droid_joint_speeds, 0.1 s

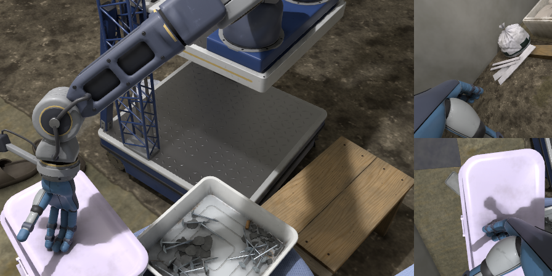R joints 62 63 -49 81 -99 -45 -68, 234 -822 666, 28 -85 -44, -13 42 -90, 81, tips 13 -11 103, 18 88 105, 4 90 105, -10 90 102. L joints 67 22 57 122 142 -12 -164, 656 249 794, 0 0 -100, -100 0 0, 81, tips 13 10 103, 18 -89 104, 3 -89 105, -11 -90 102. Torso joints 305. Camera 700 -986 1321, -42 56 -71, 80 60 0

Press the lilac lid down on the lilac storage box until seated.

[0.04, 0.09, -0.02, -0.21, -0.06, -0.05, 0.16, 0.00, 0.000, 0.000, 0.000, 0.000, 0.000, 0.000, 0.000, 0.000, 0.000, 0.000, 0.000, 0.000, 0.00, 0.00, 0.00, 0.00, 0.00, 0.00, 0.00, 0.00, 0.000, 0.000, 0.000, 0.000, 0.000, 0.000, 0.000, 0.000, 0.000, 0.000, 0.000, 0.000, 0.000]
